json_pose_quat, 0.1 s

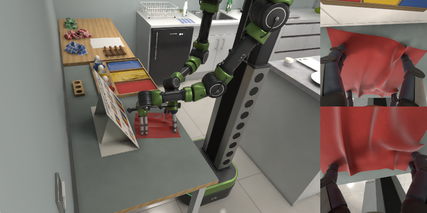R 370 47 807, -1 -1 -100, -13 -99 1, 126, tips 0 -89 136, 12 87 139, -12 87 139. L 546 34 815, -1 1 -100, -14 -99 -1, 126, tips 0 75 145, 12 -70 147, -12 -72 146. Base. Camera 867 968 1685, -33 -73 -60, -93 36 8
{"right": {"position": [0.370, 0.047, 0.807], "rotation": [0.007, 0.998, -0.066, -0.003], "gripper": 0.126, "thumb": [0.000, -0.089, 0.136], "index": [0.012, 0.087, 0.139], "middle": [-0.012, 0.087, 0.139]}, "left": {"position": [0.546, 0.034, 0.815], "rotation": [0.004, -0.998, 0.068, 0.003], "gripper": 0.126, "thumb": [0.000, 0.075, 0.145], "index": [0.012, -0.070, 0.147], "middle": [-0.012, -0.072, 0.146]}, "base": [0.000, 0.000, 0.000]}

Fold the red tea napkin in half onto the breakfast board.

{"right": {"position": [0.367, 0.042, 0.803], "rotation": [0.007, 0.999, -0.050, -0.004], "thumb": [0.000, -0.093, 0.134], "index": [0.012, 0.093, 0.134], "middle": [-0.012, 0.093, 0.135]}, "left": {"position": [0.548, 0.038, 0.814], "rotation": [0.004, -0.999, 0.051, 0.004], "thumb": [0.000, 0.076, 0.145], "index": [0.012, -0.076, 0.146], "middle": [-0.012, -0.073, 0.147]}}
